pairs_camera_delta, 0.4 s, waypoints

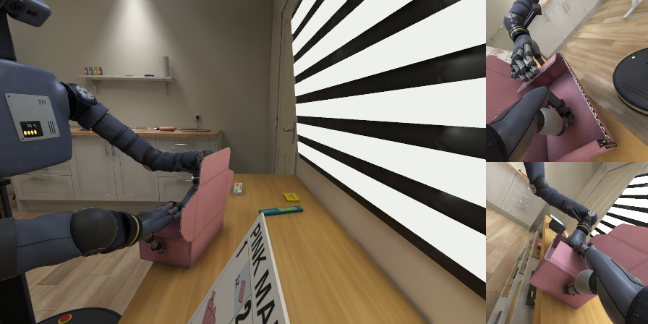R -205 198 557, 11 79 60, 27 -61 75, 82, tips 5 33 126, 21 130 107, 5 130 107, -13 131 104, -31 125 84. L -164 207 712, -1 98 21, 25 -21 95, 0, tips 15 -43 123, 21 -48 125, 7 -47 123, -13 -51 121, -28 -53 109. Base. Camera 376, 2 -98 -22

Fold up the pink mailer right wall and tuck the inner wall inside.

R: position x=+3 y=+2 z=+4 rotation rx=-0.4 ry=-0.2 rz=+0.4 grip=-1 thumb thumb_x=+0 thumb_y=+1 thumb_z=+0 index index_x=+0 index_y=+1 index_z=+0 middle middle_x=+0 middle_y=+0 middle_z=+0 ring ring_x=+0 ring_y=+1 ring_z=+0 little little_x=-1 little_y=+0 little_z=+0 | L: position x=-2 y=+13 z=+2 rotation rx=+0.0 ry=-0.1 rz=+0.5 thumb thumb_x=+6 thumb_y=-38 thumb_z=-23 index index_x=-3 index_y=+20 index_z=-11 middle middle_x=-2 middle_y=+8 middle_z=-4 ring ring_x=+0 ring_y=+0 ring_z=+0 little little_x=+0 little_y=+0 little_z=+0
